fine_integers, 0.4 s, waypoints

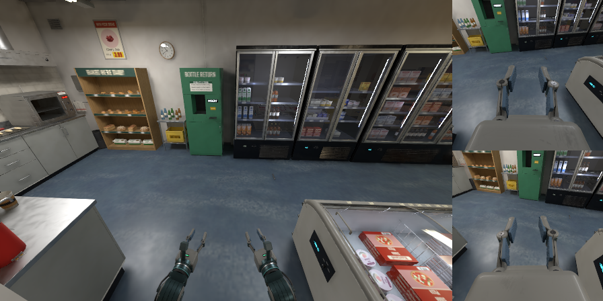R 495 -122 210, 97 24 -11, 24 -97 6, 43. L 495 123 212, 97 -24 -10, -25 -97 -6, 44. Base. Head 0 28. Camera 84 1 861, 88 0 -48, 0 -100 0
49550,-12157,21011,-22263,-3335,-20147,4276,49455,12314,21154,22178,-3337,20179,4354,0,0,0,-6,4973

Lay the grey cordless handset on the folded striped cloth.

49608,-12229,20962,-22266,-3328,-20140,4278,49512,12244,21125,22183,-3342,20173,4354,12061,-18,-92,-2,4974
